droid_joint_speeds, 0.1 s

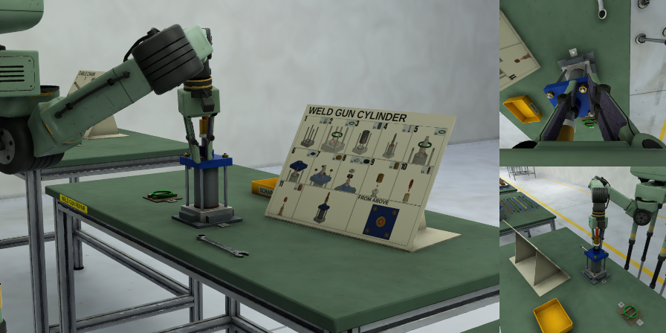R joints 67 114 -73 120 -62 83 162, 630 23 171, 11 10 -99, -96 27 -8, 19. Torso joints 570. Base. Camera -196 -1355 408, 56 81 -17, 82 -57 0

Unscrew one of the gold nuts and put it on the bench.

[-0.01, 0.01, -0.01, -0.01, 0.00, 0.02, -0.02, 0.92, 0.000, 0.000, 0.000, 0.00]
